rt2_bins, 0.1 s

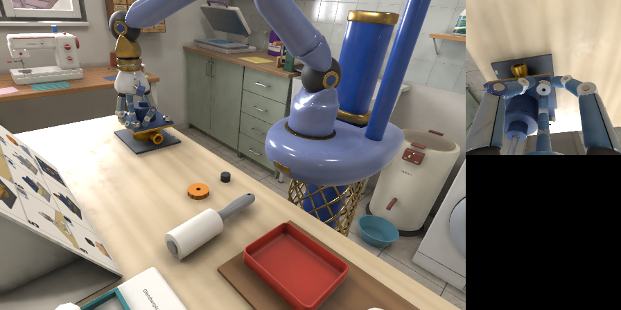R 499 -298 87, 0 0 -100, 77 -64 0, 32, tips 0 -24 147, 20 12 146, -20 12 147. Base. Camera 801 448 410, -60 -64 -48, -75 65 6

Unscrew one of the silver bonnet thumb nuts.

0 128 128 128 128 128 128 215 128 128 128 128 128 128 128 128 128 128 128 128
